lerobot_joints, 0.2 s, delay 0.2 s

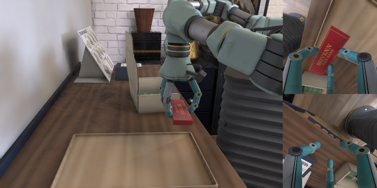R joints 114 37 -106 91 -106 109 71, 525 -216 156, 0 0 -100, -58 82 0, 59, tips 0 -37 146, 33 19 147, -32 19 146. L joints 127 88 -111 127 -125 127 79, 311 430 109, 0 1 -100, 11 99 1, 58, tips 0 36 146, 36 -21 147, -31 -14 145. Torso joints 304. Base. Camera 142 1026 370, 39 -86 -34, -91 -42 1
{"right_j1.pos": 114.2, "right_j2.pos": 37.3, "right_j3.pos": -105.6, "right_j4.pos": 91.1, "right_j5.pos": -106.0, "right_j6.pos": 108.5, "right_j7.pos": 70.9, "right_grip.pos": 42, "right_thumb_x.pos": 0.0, "right_thumb_y.pos": -37.4, "right_thumb_z.pos": 146.4, "right_index_x.pos": 32.5, "right_index_y.pos": 18.6, "right_index_z.pos": 146.7, "right_middle_x.pos": -32.3, "right_middle_y.pos": 19.3, "right_middle_z.pos": 146.4, "left_j1.pos": 127.1, "left_j2.pos": 87.5, "left_j3.pos": -111.4, "left_j4.pos": 127.2, "left_j5.pos": -124.9, "left_j6.pos": 127.3, "left_j7.pos": 78.9, "left_grip.pos": 41, "left_thumb_x.pos": 0.0, "left_thumb_y.pos": 35.9, "left_thumb_z.pos": 145.9, "left_index_x.pos": 36.2, "left_index_y.pos": -21.5, "left_index_z.pos": 146.7, "left_middle_x.pos": -30.5, "left_middle_y.pos": -14.3, "left_middle_z.pos": 145.2, "t1.pos": 304.3, "forward.pos": 0.0, "left.pos": 0.0, "turn_left.pos": 0.0}

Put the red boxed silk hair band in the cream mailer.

{"right_j1.pos": 114.2, "right_j2.pos": 37.3, "right_j3.pos": -105.6, "right_j4.pos": 91.2, "right_j5.pos": -106.0, "right_j6.pos": 108.5, "right_j7.pos": 71.0, "right_grip.pos": 42, "right_thumb_x.pos": 0.0, "right_thumb_y.pos": -37.8, "right_thumb_z.pos": 146.8, "right_index_x.pos": 32.7, "right_index_y.pos": 18.8, "right_index_z.pos": 146.9, "right_middle_x.pos": -32.4, "right_middle_y.pos": 19.3, "right_middle_z.pos": 146.3, "left_j1.pos": 120.5, "left_j2.pos": 68.1, "left_j3.pos": -110.0, "left_j4.pos": 130.5, "left_j5.pos": -111.1, "left_j6.pos": 108.3, "left_j7.pos": 113.4, "left_grip.pos": 31, "left_thumb_x.pos": 0.0, "left_thumb_y.pos": 29.7, "left_thumb_z.pos": 143.9, "left_index_x.pos": 22.4, "left_index_y.pos": -13.0, "left_index_z.pos": 143.6, "left_middle_x.pos": -22.6, "left_middle_y.pos": -14.3, "left_middle_z.pos": 144.3, "t1.pos": 304.6, "forward.pos": 0.0, "left.pos": 0.0, "turn_left.pos": 0.0}
